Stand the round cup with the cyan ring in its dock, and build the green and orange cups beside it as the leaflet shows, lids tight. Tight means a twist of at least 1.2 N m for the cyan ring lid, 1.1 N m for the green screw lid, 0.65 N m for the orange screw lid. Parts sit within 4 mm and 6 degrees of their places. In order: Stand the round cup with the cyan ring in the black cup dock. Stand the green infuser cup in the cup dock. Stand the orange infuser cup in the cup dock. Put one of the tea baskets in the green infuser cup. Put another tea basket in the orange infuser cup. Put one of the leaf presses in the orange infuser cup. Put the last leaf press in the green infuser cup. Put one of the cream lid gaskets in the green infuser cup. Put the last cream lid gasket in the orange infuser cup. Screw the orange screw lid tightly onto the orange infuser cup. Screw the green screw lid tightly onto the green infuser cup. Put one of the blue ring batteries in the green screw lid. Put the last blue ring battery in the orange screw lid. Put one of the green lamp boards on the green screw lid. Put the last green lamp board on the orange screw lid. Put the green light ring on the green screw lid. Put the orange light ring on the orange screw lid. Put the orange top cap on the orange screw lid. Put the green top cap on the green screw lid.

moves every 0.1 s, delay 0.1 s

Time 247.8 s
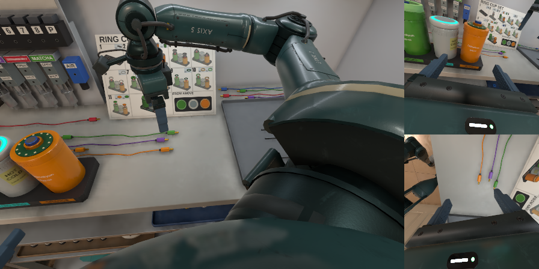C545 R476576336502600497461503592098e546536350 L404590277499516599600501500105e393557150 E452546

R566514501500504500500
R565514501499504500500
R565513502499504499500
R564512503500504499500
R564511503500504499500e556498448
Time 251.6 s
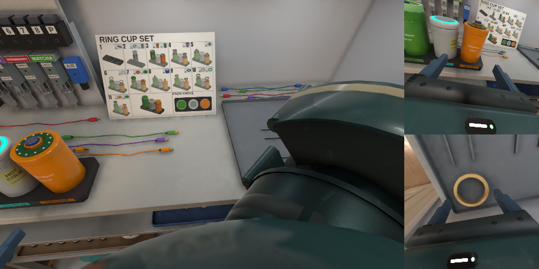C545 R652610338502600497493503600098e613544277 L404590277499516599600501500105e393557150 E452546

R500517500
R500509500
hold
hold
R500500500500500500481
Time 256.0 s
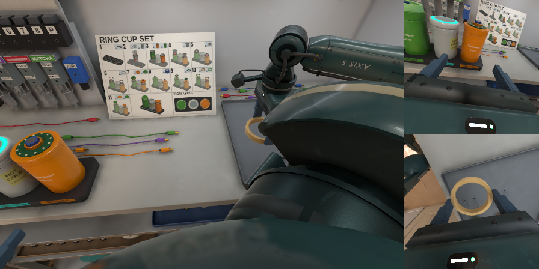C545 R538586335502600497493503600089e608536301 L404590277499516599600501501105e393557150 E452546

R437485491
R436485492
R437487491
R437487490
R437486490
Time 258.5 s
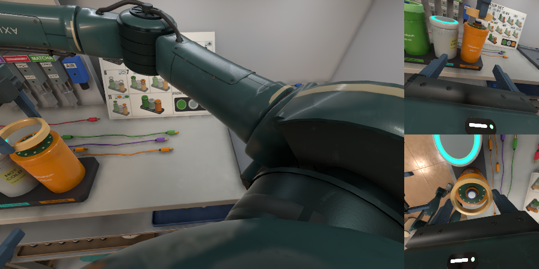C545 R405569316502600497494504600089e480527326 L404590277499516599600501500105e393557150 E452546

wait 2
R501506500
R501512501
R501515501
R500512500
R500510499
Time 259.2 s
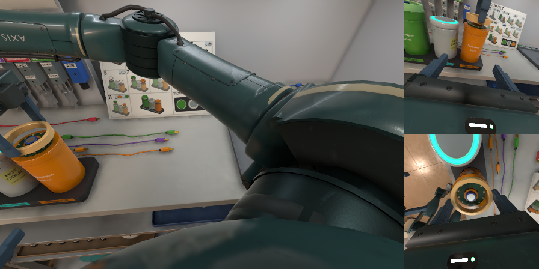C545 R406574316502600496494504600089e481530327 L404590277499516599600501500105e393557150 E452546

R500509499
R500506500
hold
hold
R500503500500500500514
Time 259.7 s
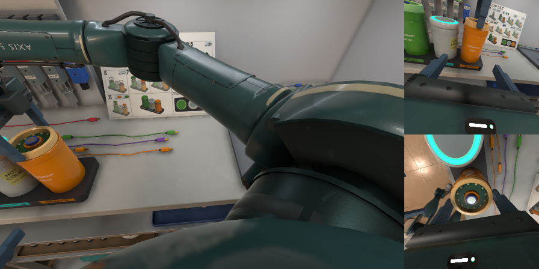C545 R405576316502600497494504600089e480531327 L404590277499516599600501500105e393557150 E452546

R500503500500500500509
hold
hold
R501494500
R501484500
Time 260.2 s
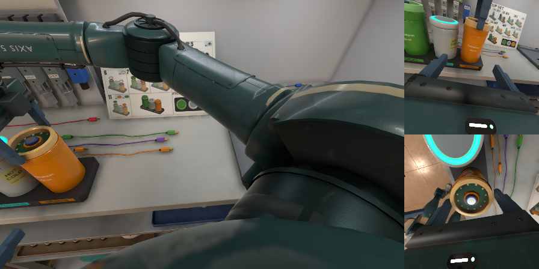C545 R406577316502600497494504600098e481531327 L404590277499516599600501500105e393557150 E452546

R508480502
R521484505
R537493510
R553501514
R561508517500500500493
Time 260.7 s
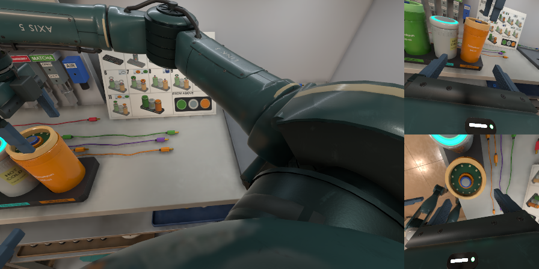C545 R417570319501600497493503600098e488528333 L404590277499516599600501500105e393557150 E452546

R563511517
R562513517
R562514516
R563515516
R563514516
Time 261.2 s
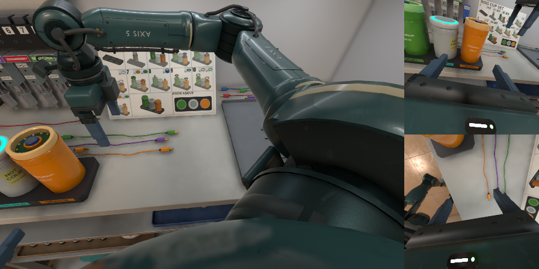C545 R449576327501600497493503600091e519533348 L404590277499516599600501500105e393557150 E452546

R562514516
R563515516
R563516516
R563516517
R562515518
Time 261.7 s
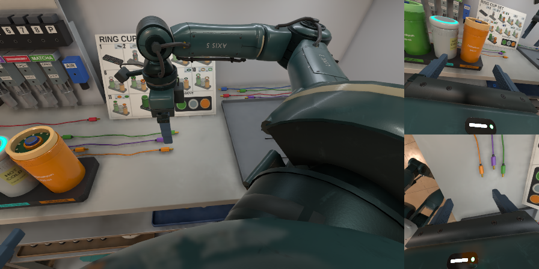C545 R482584335501600497493503600091e554537348 L404590277499516599600501500105e393557150 E452546

R562514518
R561514518
R561515517
R562516517
R563515517e544497455
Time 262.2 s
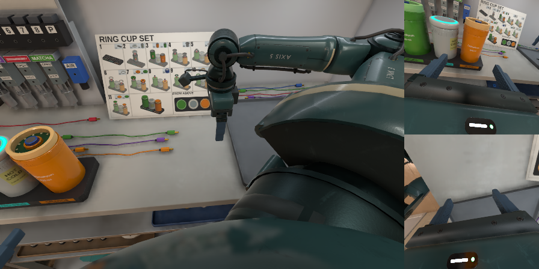C545 R514592344501600497493503600091e586538332 L404590277499516599600501500105e393557150 E452546

R563514517e537498455
R562513517e530499457
R563513517
R563513517
R564513517
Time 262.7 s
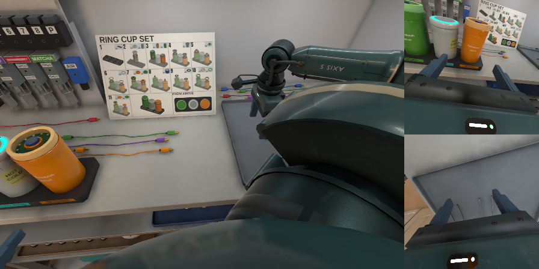C545 R547599353501600497493503600091e605536308 L404590277499516599600501500105e393557150 E452546

R563512517500500499500e510499475
R563512516e507502481
R561511516e505502485
R557510515e503501491
R549509513
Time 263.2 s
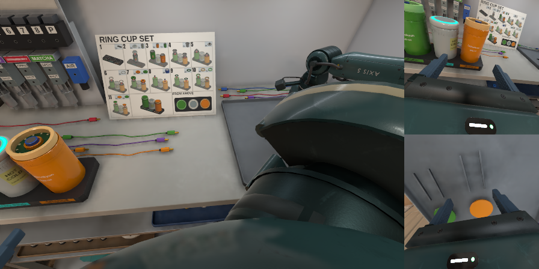C545 R583606362501600496494504600091e610535295 L404590277499516599600501500105e393557150 E452546

R537507511
R526505508
R514503505
hold
R501500501
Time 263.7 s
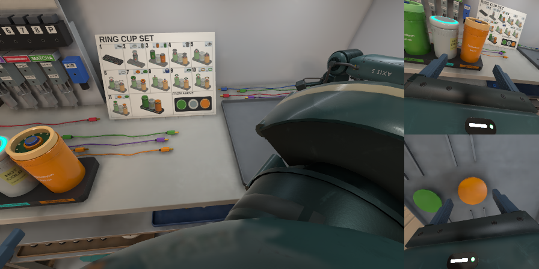C545 R595608365501600497493504600091e610536295 L404590277499516599600501500105e393557150 E452546

hold
hold
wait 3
R499509500
R499517501
R499518501
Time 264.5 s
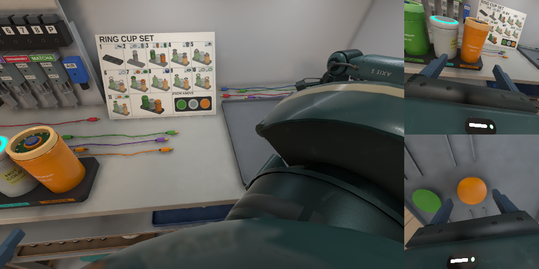C545 R595609366502600497494503600091e610536296 L404590277499516599600501500105e393557150 E452546

R500513500e500506502
R500507500
hold
hold
hold
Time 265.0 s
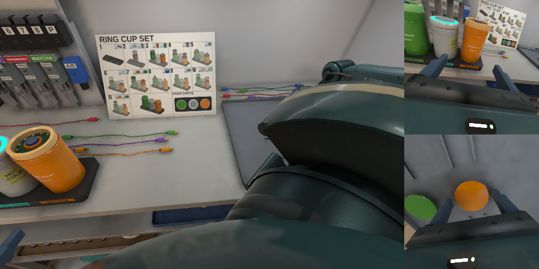C545 R595615366502600497494503600091e609538297 L404590277499516599600501500105e393557150 E452546

R500500500500500500475
hold
hold
hold
hold
hold
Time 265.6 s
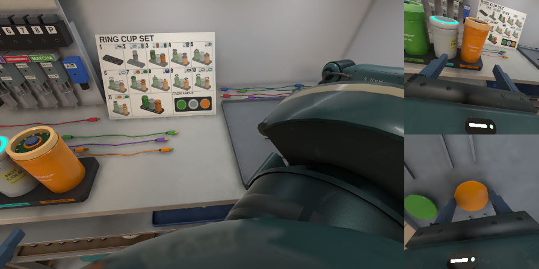C545 R595615366502600497494503600075e609538297 L404590277499516599600501500105e393557150 E452546

R500495500
R501486500
R501480500
R501481500
R500488500
R500495500
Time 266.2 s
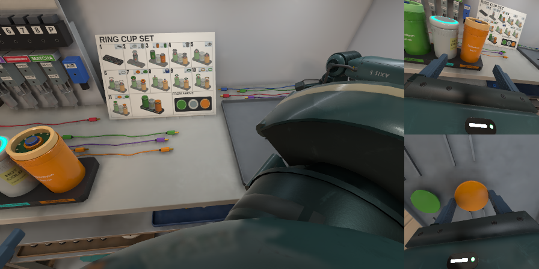C545 R595608366502600497494503600075e610536296 L404590277499516599600501500105e393557150 E452546

hold
hold
hold
B501502500
B505506500
R499499500 B511512500
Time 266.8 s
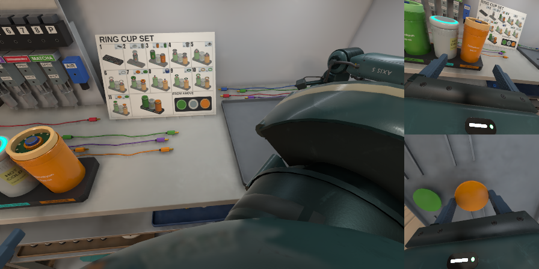C545 R595607366502600497494503600075e610536295 L404590277499516599600501500105e393557150 E452546

B517518500
B522524500
B525529500
B528533500
B531535500
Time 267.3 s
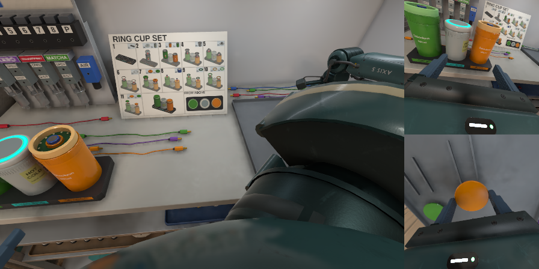C545 R595607366502600497494503600075e610536295 L403590277499516599600501501105e393557150 E452546

B533536500
B533536500
B531535501
B529533501
B526529500
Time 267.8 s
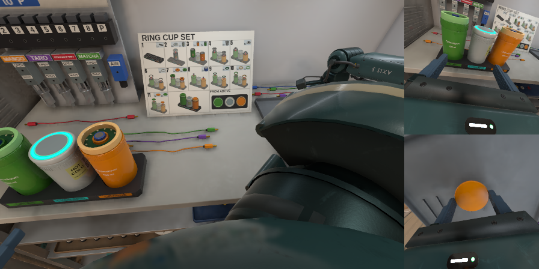C545 R595607366502600497494503600075e610536295 L404590277499516599600501500105e393557150 E452546

B522525500
B517520500
B512514500
B507507500
hold
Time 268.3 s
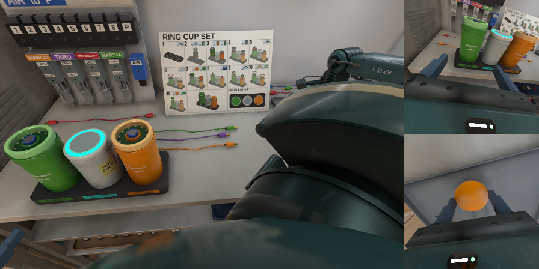C545 R595607366502600497494503600075e610536296 L404590277499516599600501500105e393557150 E452546

hold
hold
hold
hold
R489494495
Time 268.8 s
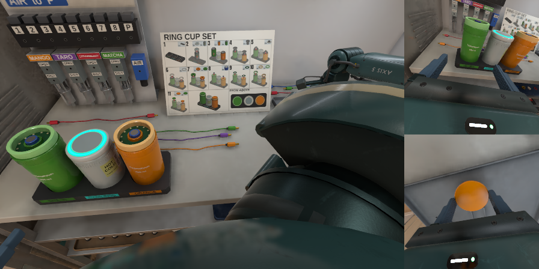C545 R595607366502600497494503600075e610536295 L404590277499516599600501500105e393557150 E452546

R475488490
R460482486
R450479483e500497499
R445479481e499500503
R442480481e498500508
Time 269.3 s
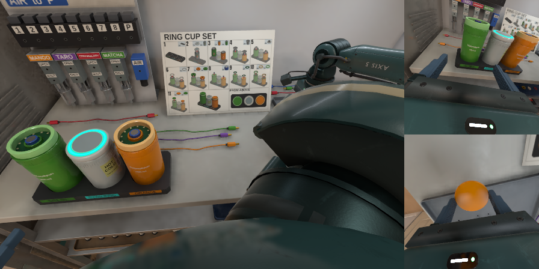C545 R577599360502600497494503600075e610533294 L404590277499516599600501501105e393557150 E452546

R440480480e494500517
R439481480e492502523
R441480480e488502528
R442479480e485503533
R442478480e481505538
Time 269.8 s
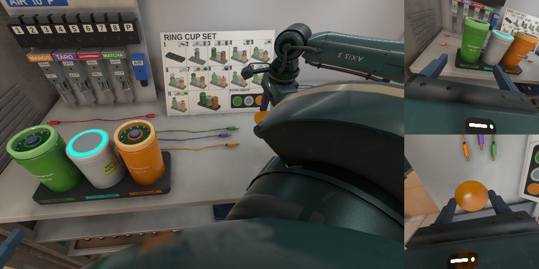C545 R546588349502600497494503600075e607533303 L404590277499516599600501500105e393556150 E452546

R442476481e475505543
R443477479e468505546
R444477478e462505547
R445476479
R444475481
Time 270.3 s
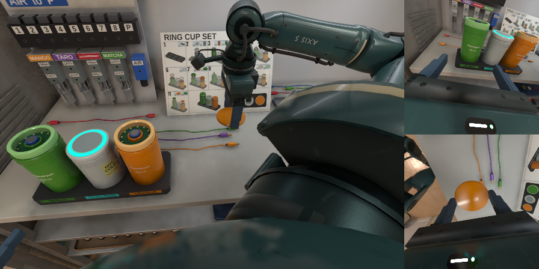C545 R516577339502600497493503600075e593536326 L404590277499516599600501501105e393557150 E452546

R442477482
R440481481
R439486480
R439489479
R446496481e440491512
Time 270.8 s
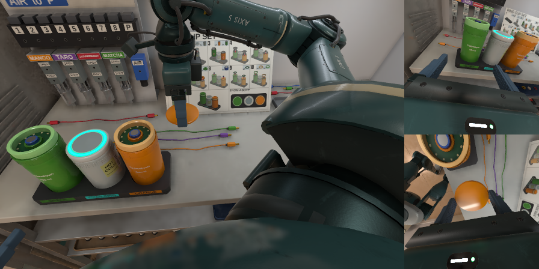C545 R485567329502600497494503600075e559536347 L404590277499516599600501501105e393557150 E452546

R456502485e455487505
R469505490e472491502
R480506493e482497501
R490504497
hold
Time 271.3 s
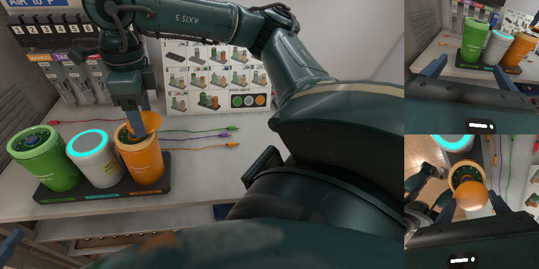C545 R467568323502600497494503600075e536533350 L404590277499516599600501500105e393557150 E452546

R500500500
R500500500
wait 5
R501500500
hold
hold
hold
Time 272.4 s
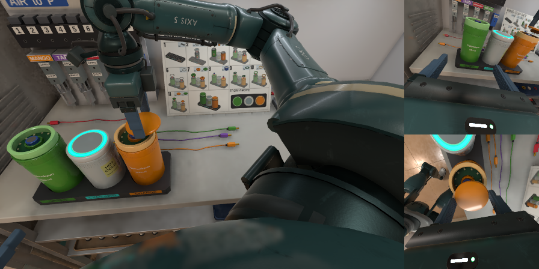C545 R467568323502600497494503600075e536533350 L404590277499516599600501500105e393557150 E452546

R490501499
R481502497
R482507497
R490512498
R497514499
